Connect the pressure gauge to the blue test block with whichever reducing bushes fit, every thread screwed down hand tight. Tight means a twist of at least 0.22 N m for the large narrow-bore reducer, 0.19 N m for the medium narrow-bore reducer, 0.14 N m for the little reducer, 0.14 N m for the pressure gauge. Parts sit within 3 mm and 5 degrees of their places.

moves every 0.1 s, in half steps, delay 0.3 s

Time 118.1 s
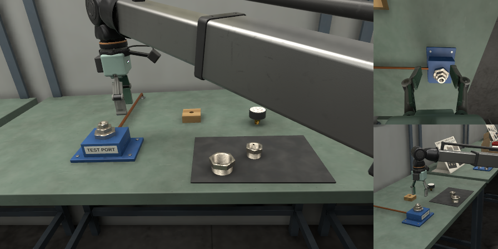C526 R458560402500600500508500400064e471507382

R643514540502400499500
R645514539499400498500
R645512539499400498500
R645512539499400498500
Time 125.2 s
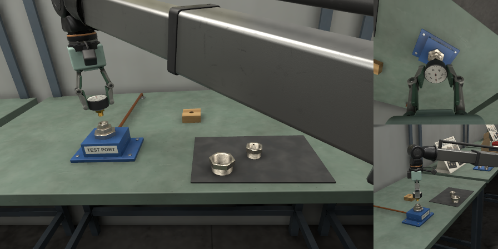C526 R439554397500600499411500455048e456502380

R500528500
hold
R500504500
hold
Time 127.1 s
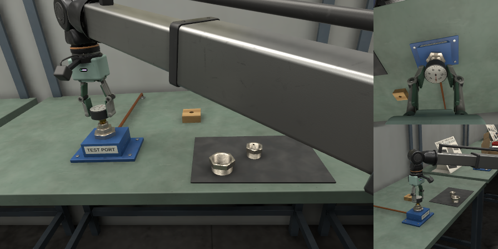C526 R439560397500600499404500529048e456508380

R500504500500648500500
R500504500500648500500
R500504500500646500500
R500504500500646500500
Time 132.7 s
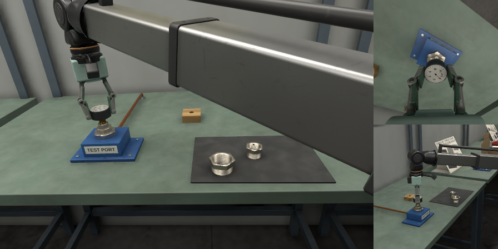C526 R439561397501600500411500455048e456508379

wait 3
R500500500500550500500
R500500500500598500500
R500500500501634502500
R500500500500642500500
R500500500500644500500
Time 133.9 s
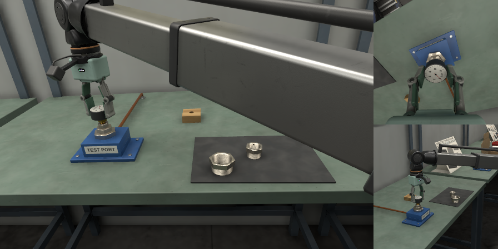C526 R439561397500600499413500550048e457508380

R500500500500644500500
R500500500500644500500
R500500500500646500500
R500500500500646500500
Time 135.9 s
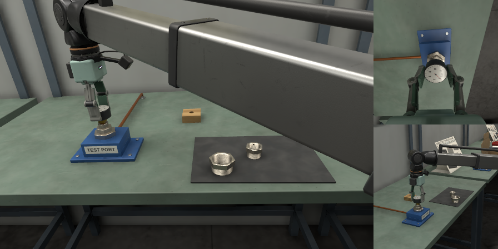C526 R439561397501600500481500402048e456508379

R499500498500508500500
hold
R500500500500492500500
R501500502500450500500
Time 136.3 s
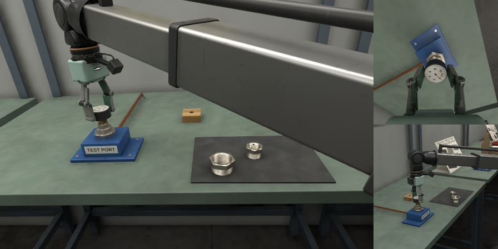C526 R439561397501600500448500415058e456508379

R501500502500402500500
R500500500500368500500
R500500500500356500500
R500500500500354500500
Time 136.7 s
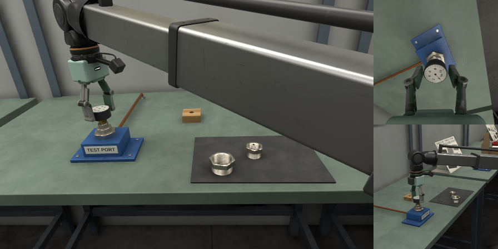C526 R439561397501600500461500408058e456508379

R500500500500354500500
R500500500500354500500
R500500500500352500500
R500500500500352500500
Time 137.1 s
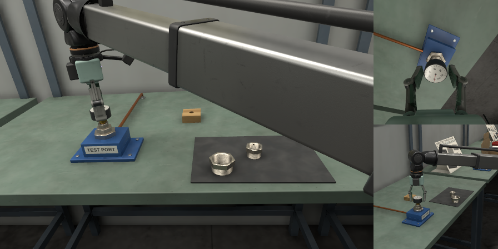C526 R439561397500600501544500410058e456508379

R500500500499352498500
R500500500499354498500
R500500500499354498500
R500500500500352500500
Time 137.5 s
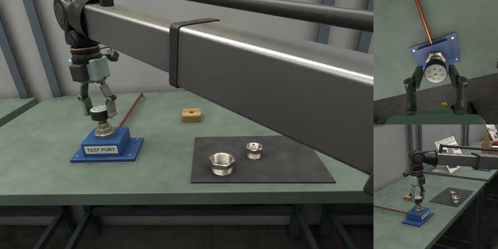C526 R439561397500600501598500478058e457508379

R500500500500352500500
R500500500500352500500
R500500500500354500500
R500500500500354500500
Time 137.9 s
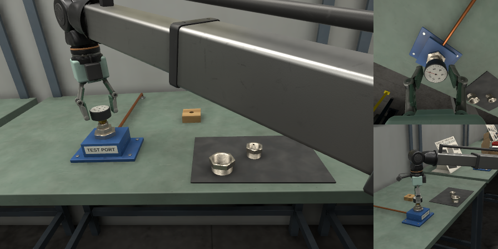C526 R439561397500600500579500562058e457508379

R500500500500354500500
R500500500500352500500
R500500500500352500500
R500500500500352500500
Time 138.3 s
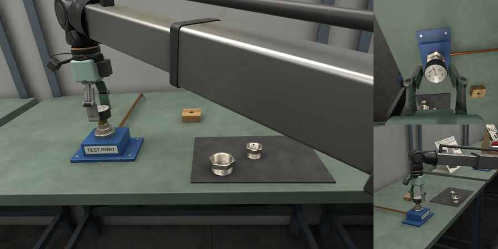C526 R439561397500600500513500599058e457508379

R500500500500352500500
R500500500500352500500
R500500500500354500500
R500500500500358500500
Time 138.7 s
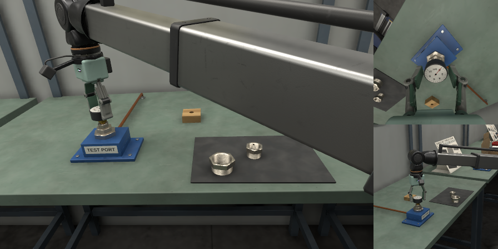C526 R439561397500600500423500564058e457508379

R499500498500370500460
R499500498500410500460
R500500500500454500460
R498502501500486500460
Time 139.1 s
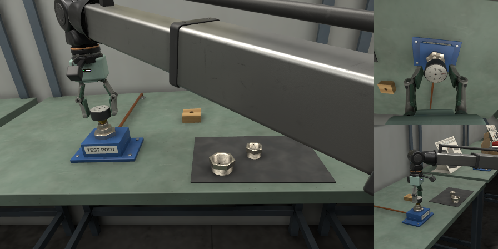C526 R439561397500600499402500482058e457508380

R498502501500498500490
R498502501500500500490
R498502501500500500490
hold
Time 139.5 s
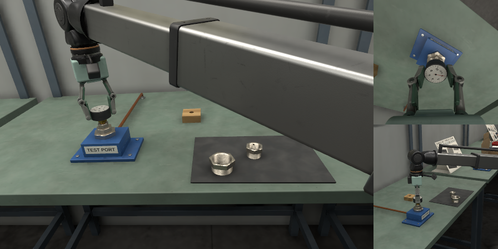C526 R439561397500600499411500454049e456508379

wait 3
R498502501500550500500
R498502501500598500500
R498502501500634500500
R500502500502644499500
R500502500502646499500
R500502500500646500500
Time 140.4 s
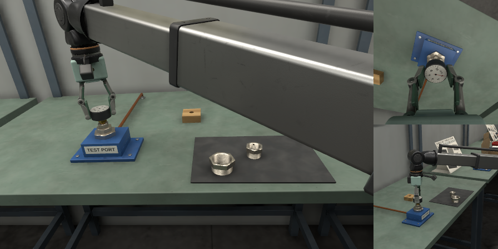C526 R439561397500600499403500476048e456508380

R500502500500646500500
R500502500500646500500
R500502500500644500500
R500502500500644500500
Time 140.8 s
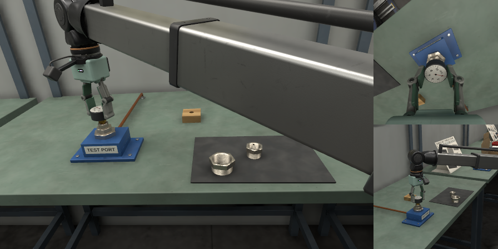C526 R439561397500600500419500559048e457508379

R500502500500644500500
R500502500500646500500
R500502500500646500500
R500502500500646500500
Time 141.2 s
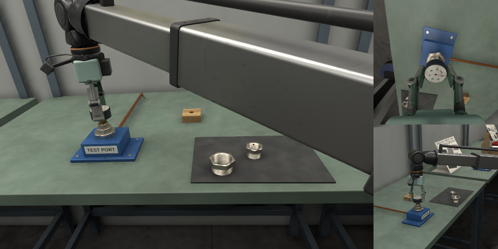C526 R439561397499600500494500600048e457508379

R500502500500646500500
R499502498500646500500
R499502498500644500500
R499502498500644500500
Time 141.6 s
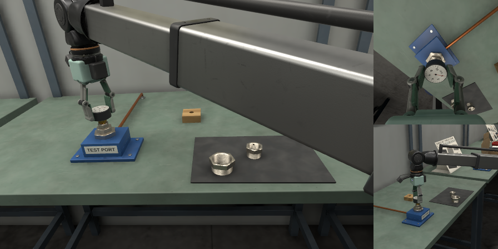C526 R439561397500600500573500568048e457508379

R499502498500644500500
R499502498500646500500
R499502498500646500500
R499502498501646502500
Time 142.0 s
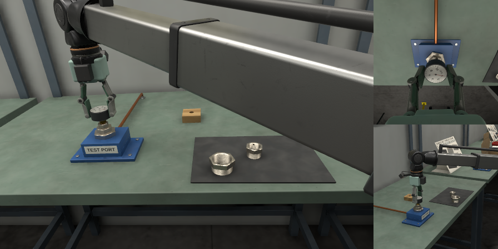C526 R439561397500600501599500488048e456508379

R499502498501644502500
R499502498500644500500
R497502499500644500500
R497502499500638500500
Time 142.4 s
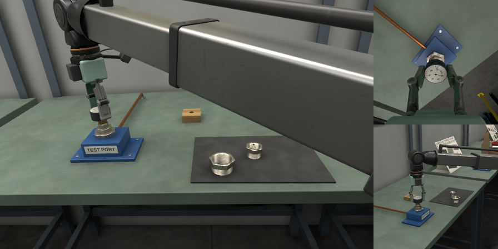C526 R439561397501600500554500416048e456508379

R497502499501602502500
R497502499500558500510
R498502501500524500500
hold
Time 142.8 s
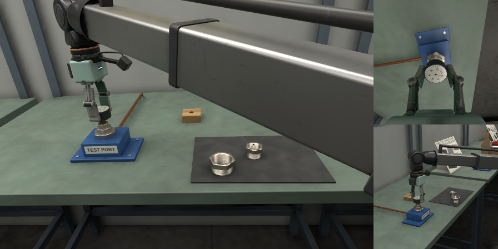C526 R439561397501600500471500404048e456508379

hold
R500498500501492502500
R500500500500450500500
R500500500500402500500
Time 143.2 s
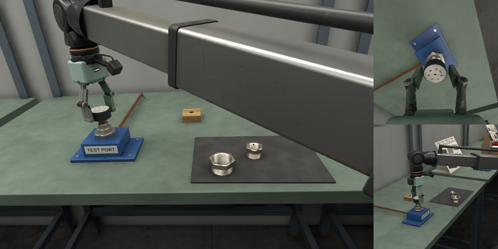C526 R439561397501600500447500415058e456508379

R500500500500368500500
R500500500500356500500
R500500500500354500500
R500500500500352500500
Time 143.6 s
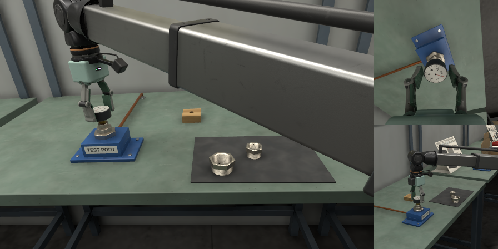C526 R439561397501600500470500405058e456508379

R500500500500352500500
R500500500500352500500
R500500500500354500500
R500500500500354500500
